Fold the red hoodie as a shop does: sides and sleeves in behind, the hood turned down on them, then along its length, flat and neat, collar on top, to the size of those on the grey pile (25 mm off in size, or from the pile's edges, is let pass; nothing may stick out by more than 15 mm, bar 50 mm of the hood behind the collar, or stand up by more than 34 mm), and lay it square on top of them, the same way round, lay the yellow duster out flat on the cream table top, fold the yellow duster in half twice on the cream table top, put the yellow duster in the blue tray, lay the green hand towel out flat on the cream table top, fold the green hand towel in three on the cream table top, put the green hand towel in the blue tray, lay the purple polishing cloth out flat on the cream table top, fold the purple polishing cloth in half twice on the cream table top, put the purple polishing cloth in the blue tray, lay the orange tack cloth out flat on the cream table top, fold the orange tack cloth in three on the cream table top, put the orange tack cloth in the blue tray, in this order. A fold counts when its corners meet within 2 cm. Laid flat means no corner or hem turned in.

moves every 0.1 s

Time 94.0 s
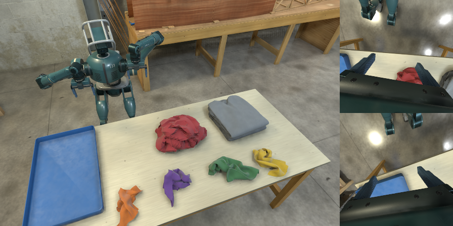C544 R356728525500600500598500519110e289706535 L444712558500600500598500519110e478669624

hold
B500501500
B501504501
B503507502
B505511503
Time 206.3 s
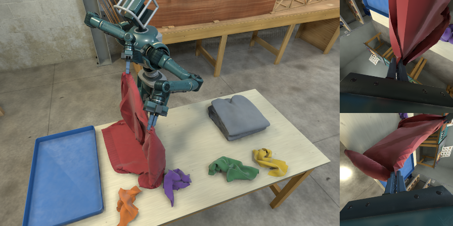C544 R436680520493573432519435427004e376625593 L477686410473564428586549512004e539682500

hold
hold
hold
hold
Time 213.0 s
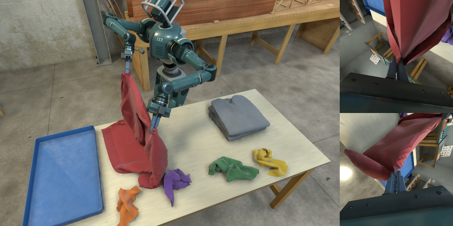C544 R435680520492573432519435427004e398636619 L480689412472562427585551511004e556661496

R484499496 L485501495 B483505500
R484499496 L485501495 B484505500
R483499496 L485501495 B484505500
R483499496 L485501494 B484505500
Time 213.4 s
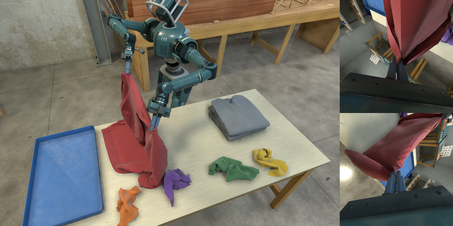C544 R436680520492573432519435427004e403639623 L480690412472562427585551511004e556659496

R484499496 L485500495e484492497 B484505500
R485499497 L486500495 B485505500
R485499497 L486499495499500500500 B485504500
R484499496 L486501495 B485504500
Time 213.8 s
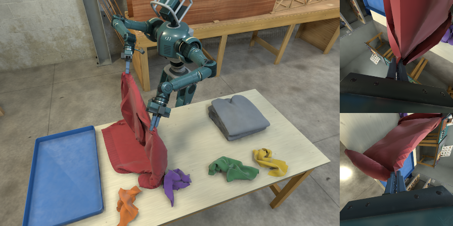C544 R435680520492573432519435427004e409641626 L480689412472562427585551510004e556656497

R485499497 L487501495 B485504500
R486499497 L488500495 B486505500
R486499496 L487500495 B486505500
R486499496 L487500495 B487504500
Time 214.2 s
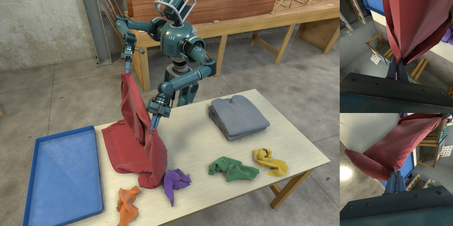C544 R435680520492573432519435427004e415643628 L480690412471561426585551510004e555655498

R487499497 L488500496 B487504500
R487499498 L489501496 B487504500
R488498498 L490501496 B488503500
R488498497 L490501496 B489503501
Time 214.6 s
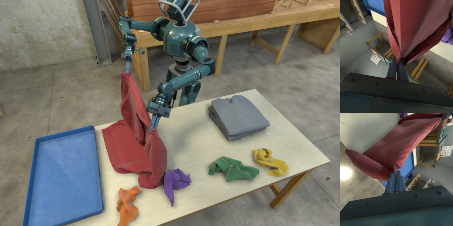C544 R436680520492573433519435427004e420645629 L480690412471561426585551510004e554654500

R488499498 L490500496 B489503500
R489500498 L491500496 B489503500
R490499498 L493500497 B490503500
R491498498 L493500497 B491503500
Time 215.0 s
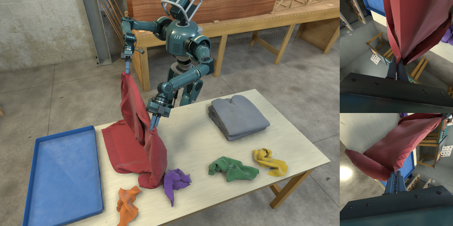C544 R435680520492573432519435427004e424646630 L480689412471561426585551510004e553654501

R491499498 L492501496 B491503500
R492500499 L493501496 B492503500
R493499499 L495500497 B493502500
R493499499 L496500498 B493502500
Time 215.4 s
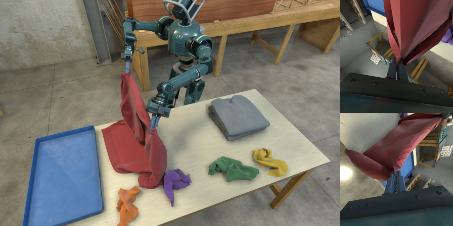C544 R435680520492573432519435427004e428647631 L480690412471561426585551510004e551655503

R494499499 L495501498 B494502500
R495498499 L497500498 B495502500
R496499499 L498501498 B495501500
R496499500 L498501498 B496501500
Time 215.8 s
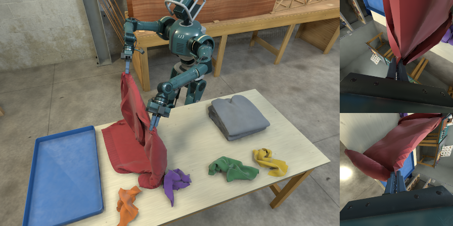C544 R435680520492573433519435427004e430648631 L480690412471561426585551510004e550655504

R497498501 L499500499 B497501500
R498499500 L500500498 B497501500
R499499500 L501501498
L501500499
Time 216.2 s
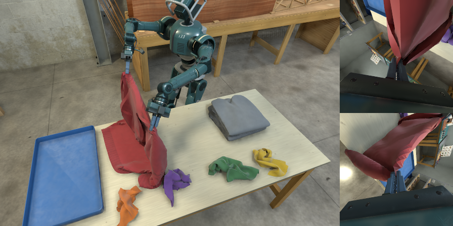C544 R435680520492573433519435427004e431648631 L480690412471561426585551510004e550656505

hold
R499499501
hold
hold
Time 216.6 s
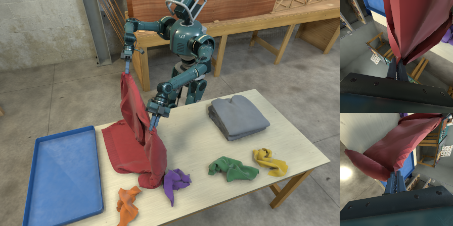C544 R435680520492573433519435427004e431648631 L479690412471561426585551510004e549656505

hold
R500498501 L500500500500500500500
hold
L502500500
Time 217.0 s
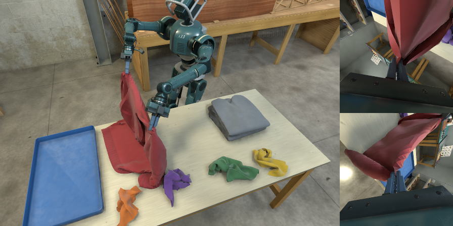C544 R435680520492573433519435427004e431648631 L479689412471561427585552509004e549656505

R503501502 L505502501500499499500
R513509505 L514510503
R522518508501499499500 L522518506501499498500
R526522509501499498500 L526521507502499498500
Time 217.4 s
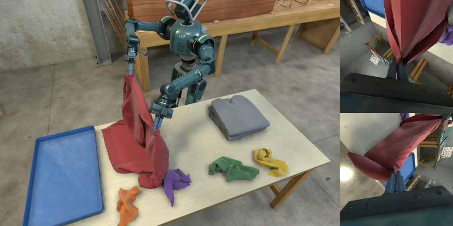C544 R442685522493574433519435426004e431649632 L484695415472562427586550510004e555656504

R527524511501499498500 L526521507502498498500
R526525511501499498500 L525522507
R526525511501499497500 L525522508501499498500
R526524510 L526522507502499498500
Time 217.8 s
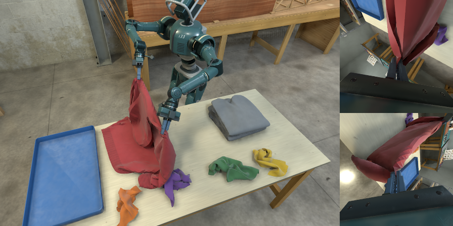C544 R453696526496574433517435426004e429651634 L494704418474564428587548511004e566658503

R526525510501499498500 L526522507502498498500
R528525509501498498500 L525522507502498498500
R528525509501498498500 L525521508
R527525509501499498500 L526522509501499498500
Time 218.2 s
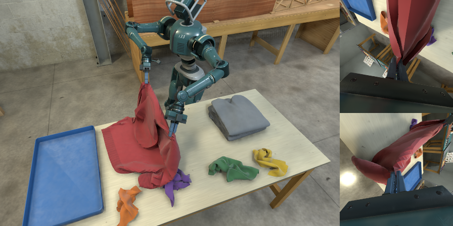C544 R464707530499575434517435426004e429655632 L504713422476566429588546514004e575661504

R528525510501499498500 L527523509501498497500
R527524510502499498500 L526522508502498498500
R527525510502499498500 L527522508502499498500
R526525509501499498500 L526522508501499498500
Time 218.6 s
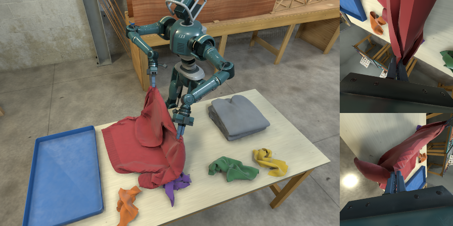C544 R475718534502576435516436425004e430660629 L515722425479569431589543515004e584665506

R526526510501499498500 L526522508501498498500
R526525510501498498500 L525521508502498498500
R526524509501499498500e506515490 L524521508502499498500
R526524510 L525522508502499498500
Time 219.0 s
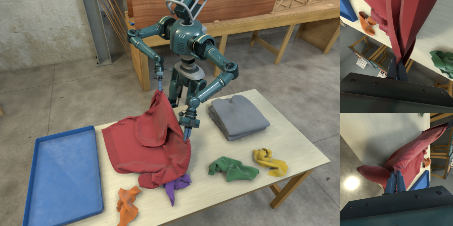C544 R486728538505577436515436424004e432667626 L525731429481571432590540517004e591667508

R527524511 L526523508502499498500
R526524510501499500500 L525523507502499498500
R524523510 L525524508502499498500
R524524510 L525524508502499499500
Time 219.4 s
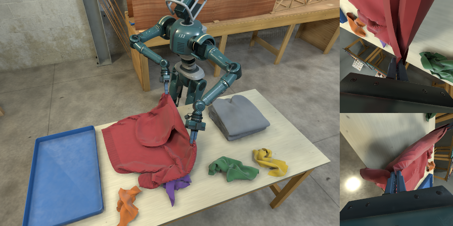C544 R496738541505577437516437424004e436675621 L534740432483573434591538519004e596669511

R524525510501500500500 L525524509502498498500
R525524509 L525524509502498498500
R524524509501500500500e514519490 L525524508502499498500e511507506
R524525509 L526523508502499498500
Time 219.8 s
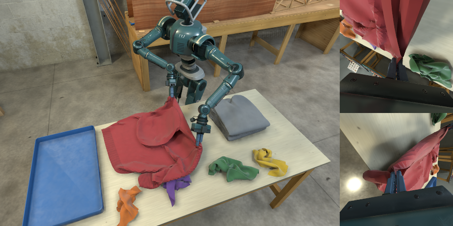C544 R507750546505578437516437424004e442684617 L545752436486576436591535521004e601671513

R525525510501500500500 L526522509502499498500
R524525511 L526522509502499498500
R523525511501500499500 L526523509502499498500
R524524510502500499500 L525524509502499498500
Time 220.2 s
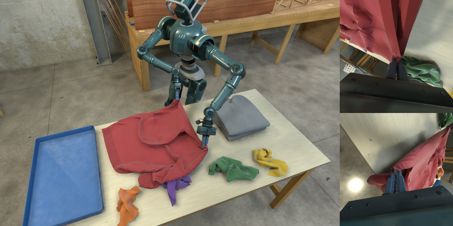C544 R516760549505578438515438423004e449694615 L554760439487577438592532522004e604672515

R524523510 L525523508502498498500
R523521510500499500500 L524521508502498498500
R522519510499499499500 L523520509502498497500
R522518509499499498500 L524519509502498497500
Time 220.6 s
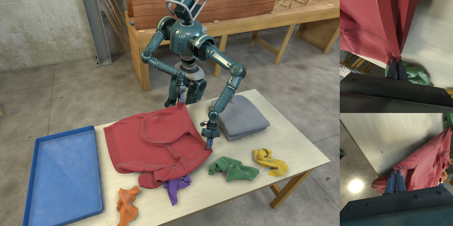C544 R527770554506578437515437424004e456702613 L564771443491580441593529524004e604673515

R520516507 L524519508502498497500
R513509505500499499500 L525519508502498497500
L522517507501498497500
L514510504
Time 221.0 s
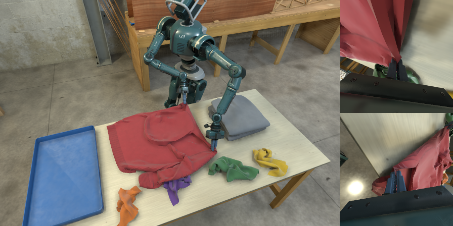C544 R532773555507577437515437424004e460707614 L573778446494582442593525526004e604673515

hold
L504501501
hold
hold
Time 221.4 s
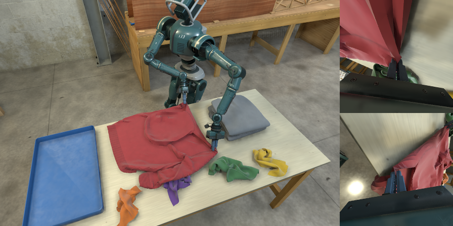C544 R531773555507577437515437424004e460707614 L573778446494582442593525526004e603674515

hold
hold
hold
hold
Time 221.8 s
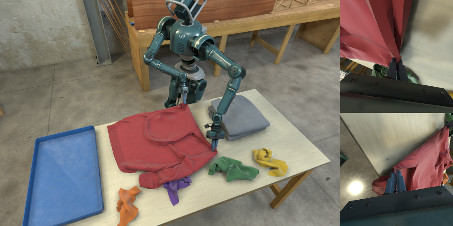C544 R531773555507577437515437424004e460707614 L573778446494582442593525526004e603674515

hold
hold
hold
hold
